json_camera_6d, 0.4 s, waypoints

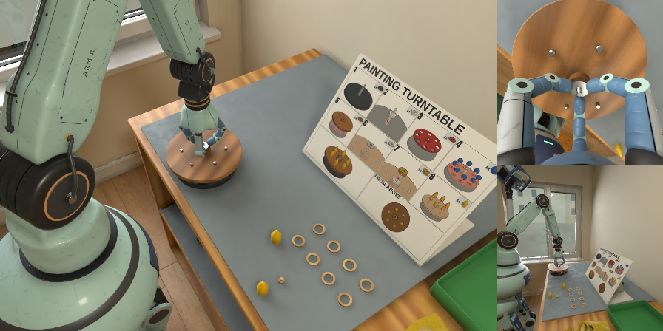R -116 -48 1048, 1 65 76, 84 40 -35, 21, tips 0 -20 132, 16 9 133, -16 8 132. Base. Camera 844, -1 -65 -76
{"arm": {"position": [-0.116, -0.048, 1.048], "rotation": [0.536, -0.645, 0.544, 0.844, 0.402, -0.354], "gripper": 0.021, "thumb": [0.000, -0.020, 0.132], "index": [0.016, 0.009, 0.133], "middle": [-0.016, 0.008, 0.132]}, "base": [0.000, 0.000, 0.000]}

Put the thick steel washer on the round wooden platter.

{"arm": {"position": [-0.116, -0.048, 1.048], "rotation": [0.525, -0.650, 0.549, 0.851, 0.394, -0.347], "gripper": 0.036, "thumb": [0.000, -0.027, 0.132], "index": [0.024, 0.013, 0.132], "middle": [-0.023, 0.012, 0.132]}, "base": [0.000, 0.000, 0.000]}
